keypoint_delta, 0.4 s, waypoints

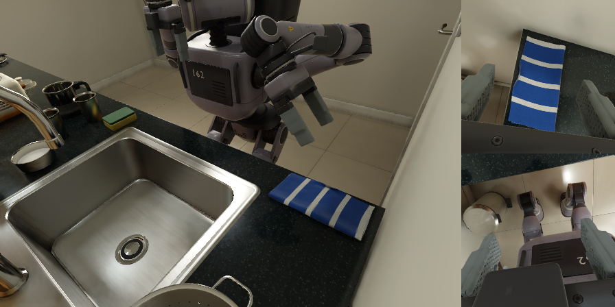R -194 244 769, 0 100 0, -80 0 61, 94. L 143 307 433, 48 74 -48, -59 -14 -80, 94. Camera 1378, -6 64 77, 100 9 0

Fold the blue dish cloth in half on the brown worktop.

R500500500 L479467497514516516515487518
